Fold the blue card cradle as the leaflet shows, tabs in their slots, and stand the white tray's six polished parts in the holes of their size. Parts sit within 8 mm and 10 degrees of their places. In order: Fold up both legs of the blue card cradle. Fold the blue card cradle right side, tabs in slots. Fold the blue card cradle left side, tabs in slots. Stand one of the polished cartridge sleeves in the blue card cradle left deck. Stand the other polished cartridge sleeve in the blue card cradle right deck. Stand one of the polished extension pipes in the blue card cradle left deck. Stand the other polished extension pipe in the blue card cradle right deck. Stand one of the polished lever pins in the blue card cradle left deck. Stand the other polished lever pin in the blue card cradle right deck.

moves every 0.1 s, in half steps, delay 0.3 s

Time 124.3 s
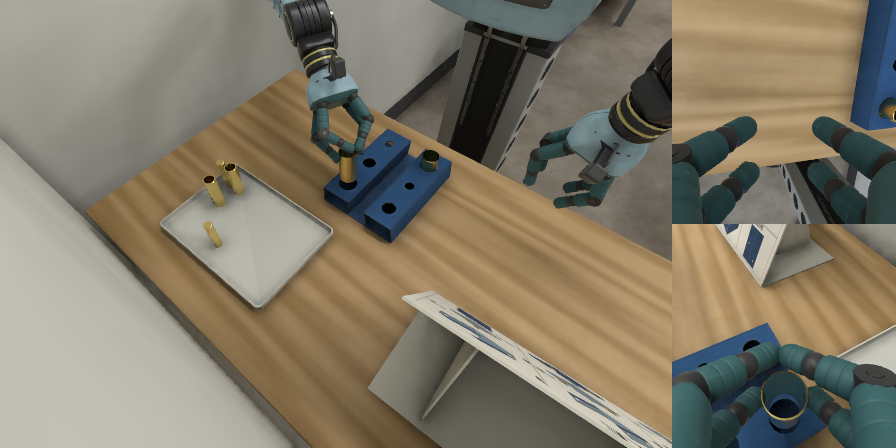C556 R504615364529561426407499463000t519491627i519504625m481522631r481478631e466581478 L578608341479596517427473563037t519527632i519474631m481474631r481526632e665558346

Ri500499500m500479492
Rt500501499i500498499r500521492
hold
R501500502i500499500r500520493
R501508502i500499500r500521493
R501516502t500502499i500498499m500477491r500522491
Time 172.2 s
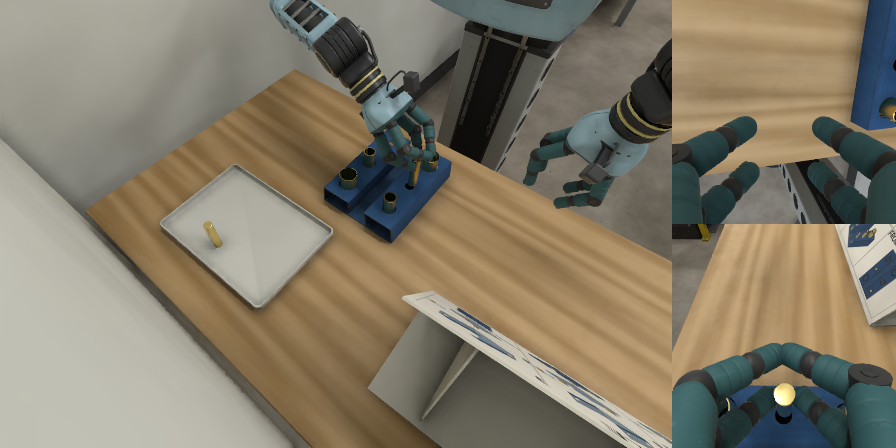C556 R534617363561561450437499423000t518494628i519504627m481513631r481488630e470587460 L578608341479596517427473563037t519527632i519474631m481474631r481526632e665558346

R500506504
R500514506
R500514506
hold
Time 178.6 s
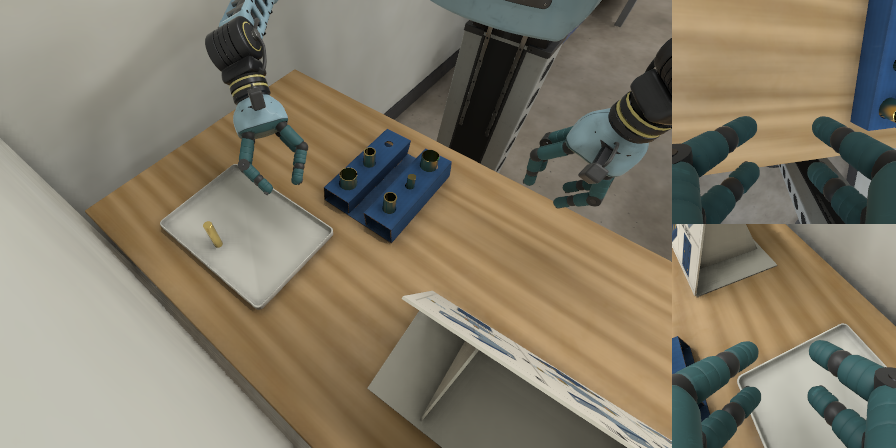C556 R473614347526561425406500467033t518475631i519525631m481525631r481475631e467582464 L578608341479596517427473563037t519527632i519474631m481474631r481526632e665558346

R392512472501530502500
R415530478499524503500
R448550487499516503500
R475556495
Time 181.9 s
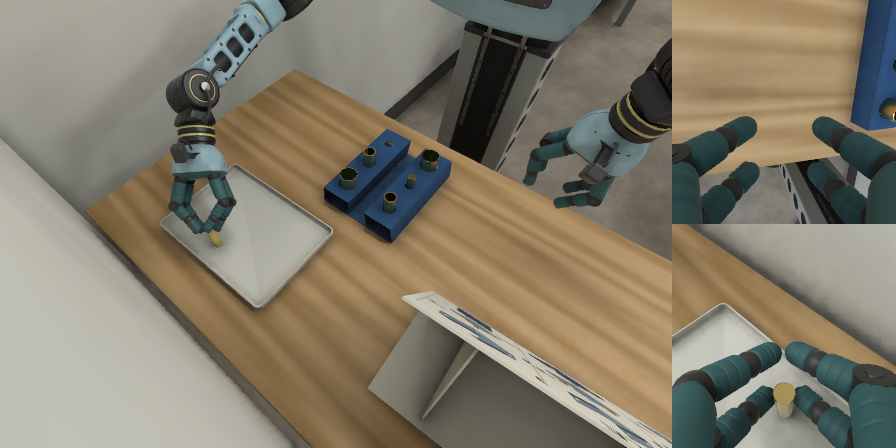C556 R441630337504561421400500495000t518493628i519505628m481513631r481487631e473584448 L578608341479596517427473563037t519527632i519474631m481474631r481526632e665558347

R501454504
R501430504
R502414506
R512406508500498500500
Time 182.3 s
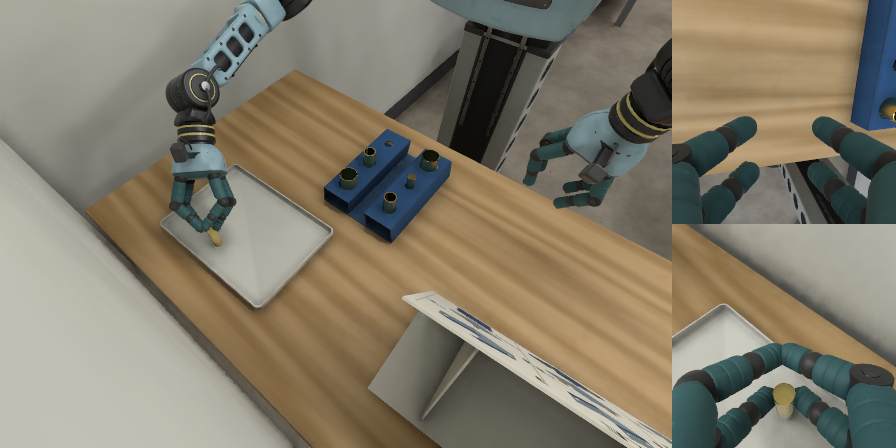C556 R441629337504561421400500495000t518494627i519504627m481513630r481487630e473584448 L578608341479596517427473563037t519527632i519474631m481474631r481526632e665558347

R523410517500494500500
R551432534500484500500
R578458554500474500500
R602478567500468500500
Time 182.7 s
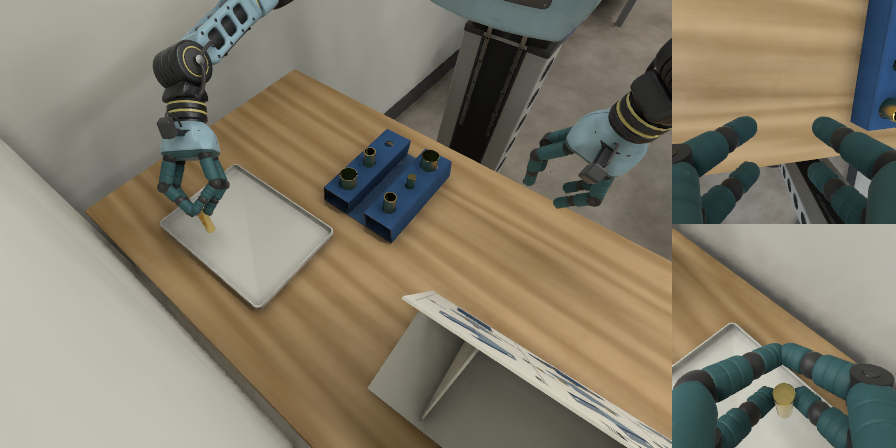C556 R442616337504561421400499495000t518494627i519504627m481513630r481487630e469579451 L578608341479596517427473563037t519527632i519474631m481474631r481526632e665558347

R613490574499464498500
R619498573499462498500
R619504573501462497500
R620504575502462499500e497496561
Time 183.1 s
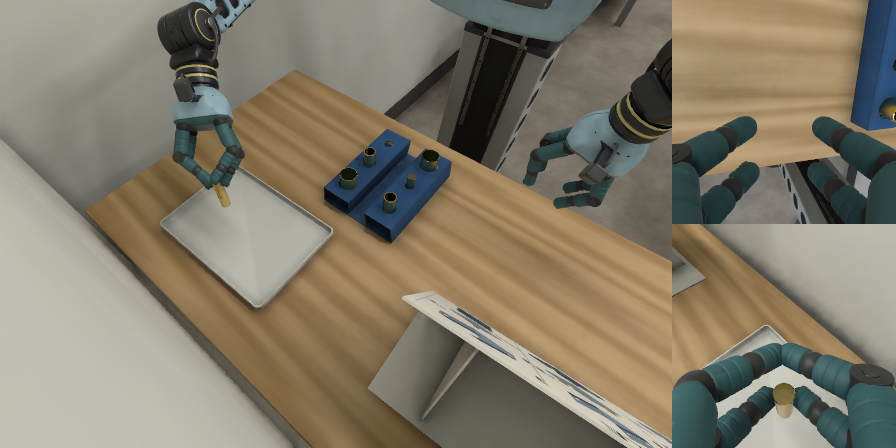C556 R453607345512561421401499484000t518494627i519504627m481513630r481487630e466577461 L578608341479596517427473563037t519527632i519474631m481474631r481526632e665558347

R620502575502462499500
R620502575499462498500
R620502575499462498500
R617500574501462497500
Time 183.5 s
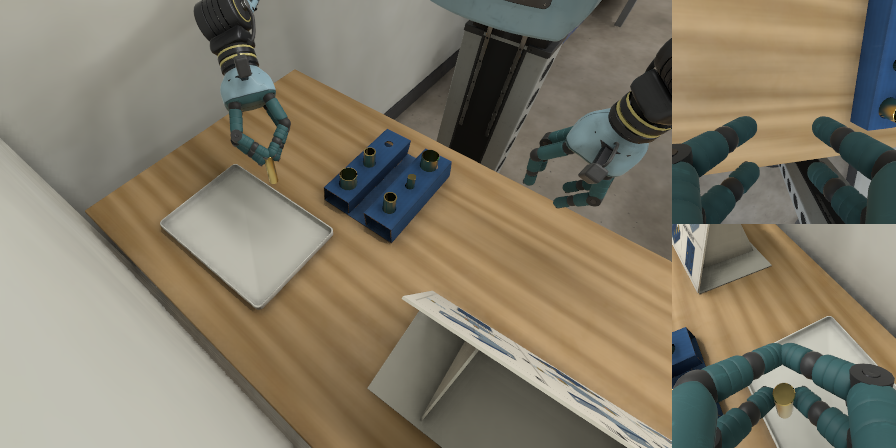C556 R473607357528561426407499464000t518494627i519504627m481513630r481487630e465578474 L578608341479596517427473563037t519527632i519474631m481474631r481526632e665558347

R617498574501462497500m500466477
R620498575501460497500
R620498577500462500500
R618500576500462500500
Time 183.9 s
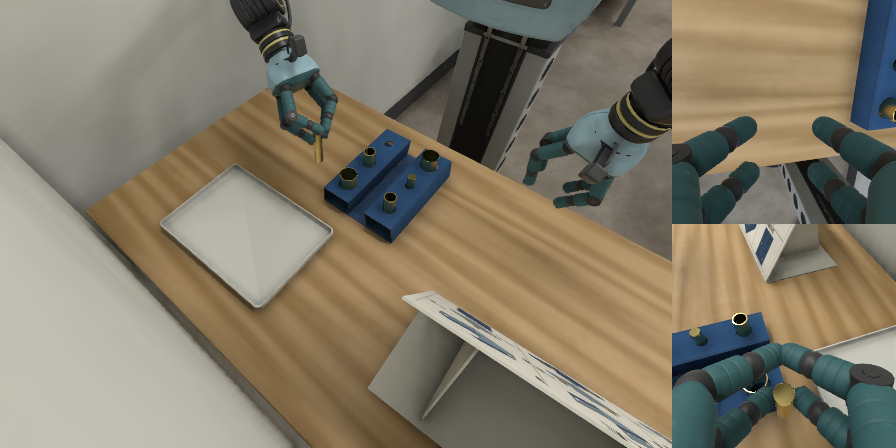C556 R493607370543561433416498445000t518494627i519504627m481513630r481487630e465577483 L578608341479596517427473563037t519527632i519474631m481474631r481526632e665558346

R611504570502464499500
R591518556501470497500
R568534539501478497500
R541548523
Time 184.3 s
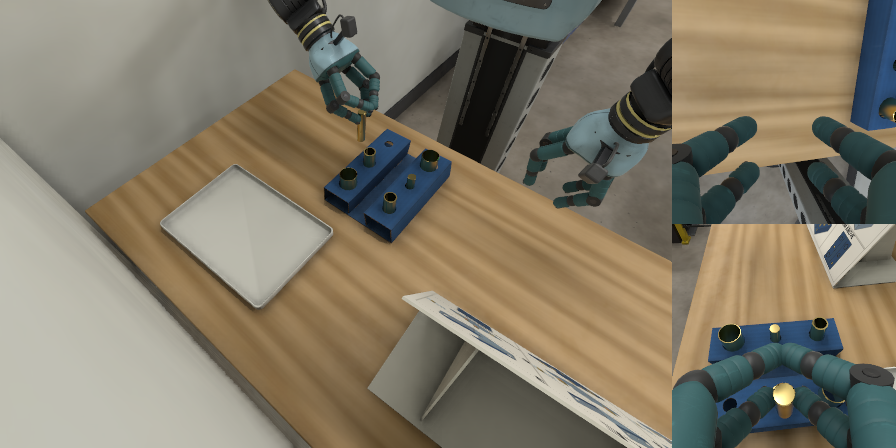C556 R513607383556561443430498429000t518494627i519504627m481513630r481487630e466576488 L578608341479596517427473563037t519527632i519474631m481474631r481526632e665558346

R519554512e504512500
R507540508
R501522504
hold
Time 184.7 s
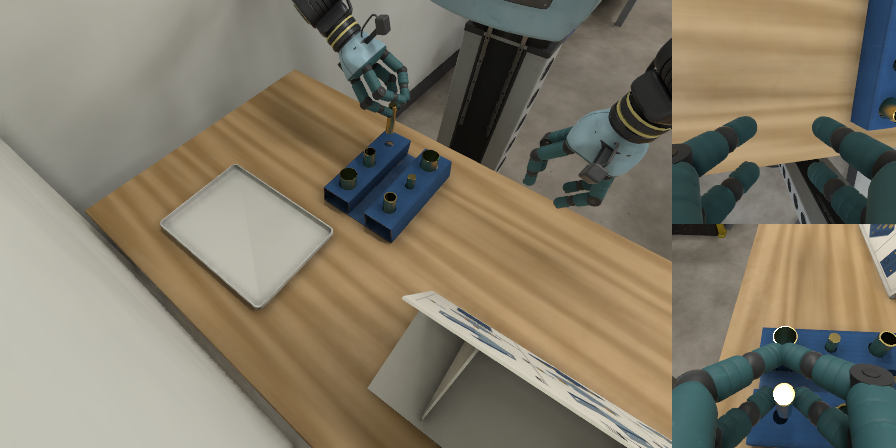C556 R526612391563561452440499420000t518494627i519504627m481513630r481487630e467579489 L578608341479596517427473563037t519527632i519474631m481474631r481526632e665558346

hold
hold
hold
hold
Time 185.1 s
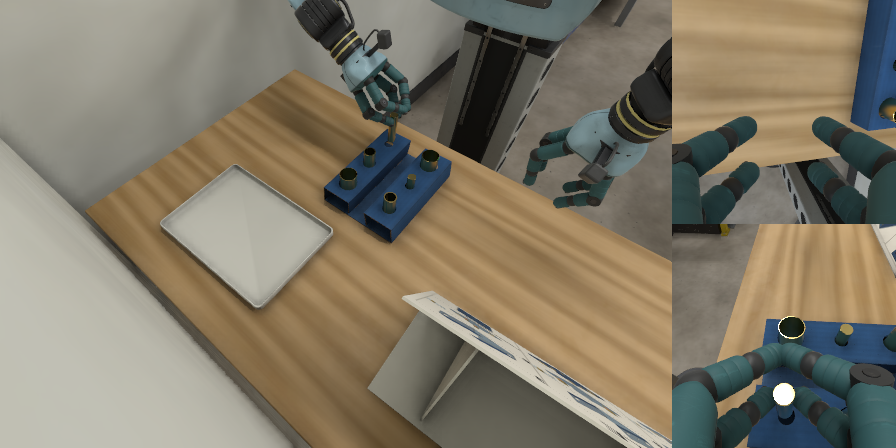C556 R527617392564561453441500419000t518494627i519504627m481513630r481487630e467579489 L578608341479596517427473563037t519527632i519474631m481474631r481526632e665558346

hold
hold
hold
R497506503
R494512502
R494512502
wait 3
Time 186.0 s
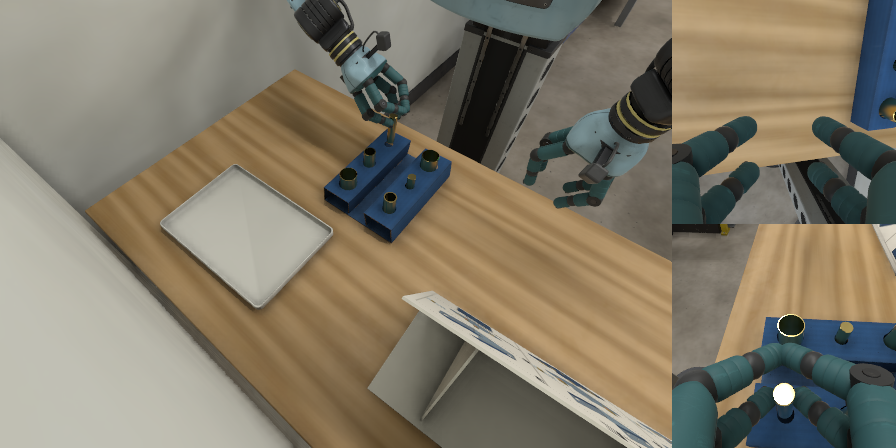C556 R526618392564561453441500419000t518494627i519504627m481513630r481487630e467579490 L578608341479596517427473563037t519527632i519474631m481474631r481526632e665558346

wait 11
R501502504
R500504504
R500506504
R500508504
R501512502
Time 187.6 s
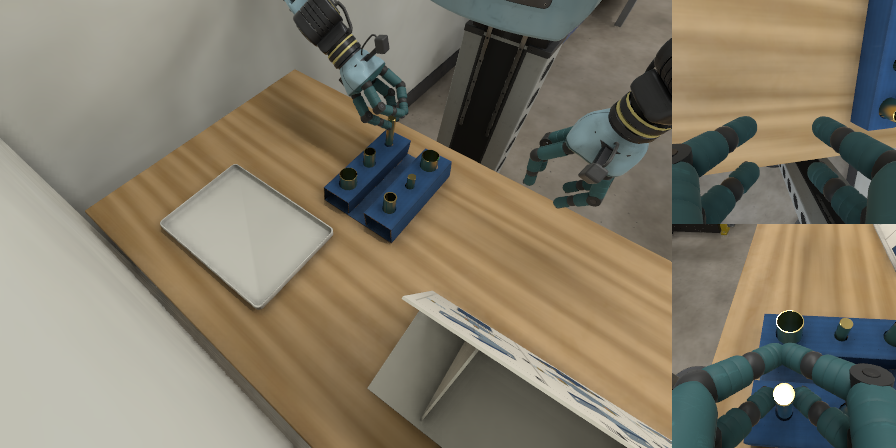C556 R526619392564561453441500419000t518494627i519504627m481513630r481487630e467580490 L578608341479596517427473563037t519527632i519474631m481474631r481526632e665558346

R501514502
R501514502
R501512502
R503512501
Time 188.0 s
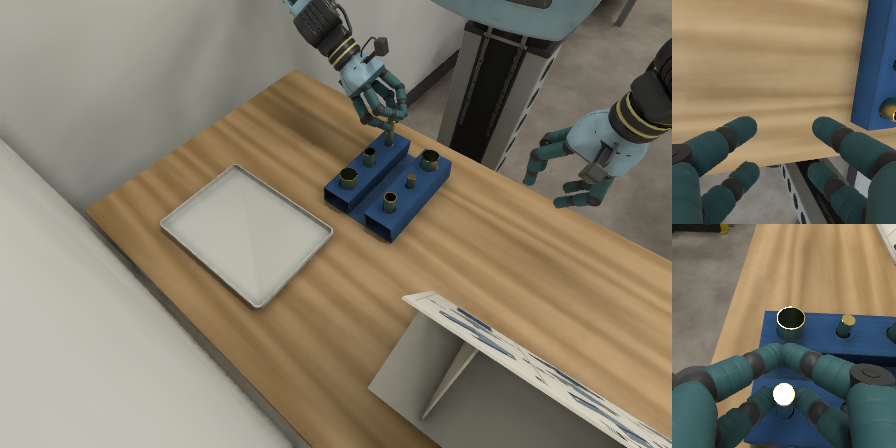C556 R526621392564561453441500419000t518494627i519504627m481513630r481487630e468580490 L578608341479596517427473563037t519527632i519474631m481474631r481526632e665558346

R503512501
R503512501
R501512502
R499512503
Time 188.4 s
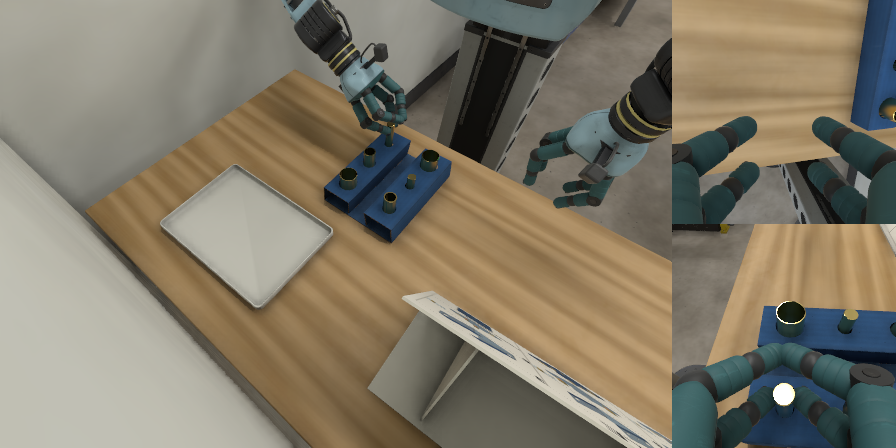C556 R526624392564561453441500419000t518494627i519504627m481513630r481487630e468581490 L578608341479596517427473563037t519527632i519474631m481474631r481526632e665558346

R499512503
R499512503
R501512502
R501512502
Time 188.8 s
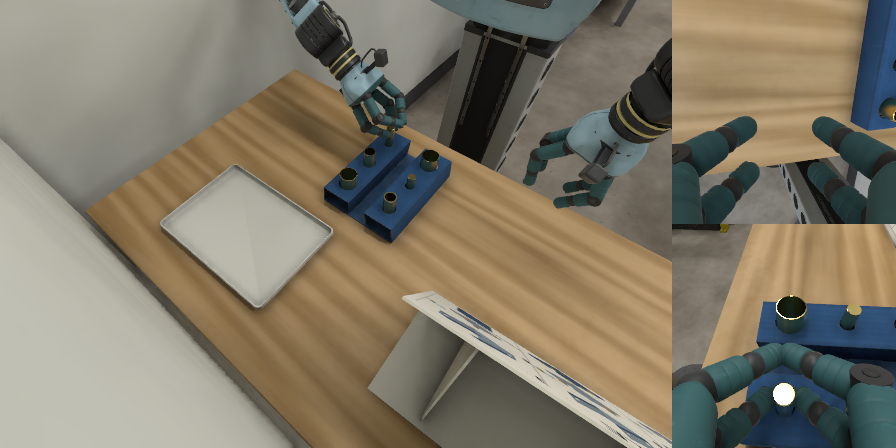C556 R526626392564561453441500419000t518494627i519504627m481513630r481487630e468582490 L578608341479596517427473563037t519527632i519474631m481474631r481526632e665558346

R501512502
R499512503
R500512504
R501510504
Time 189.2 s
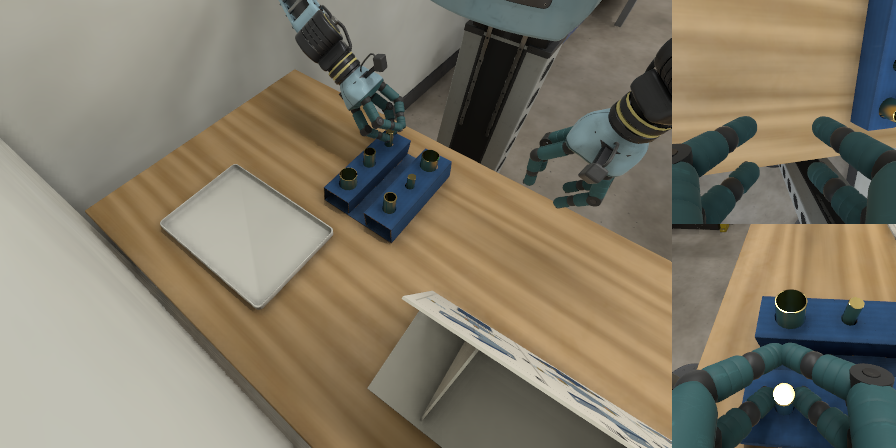C556 R526628392564561453441500419000t518494627i519504627m481513630r481487630e468583490 L578608341479596517427473563037t519527632i519474631m481474631r481526632e665558346

hold
R501502502
R501500502m500465477
hold
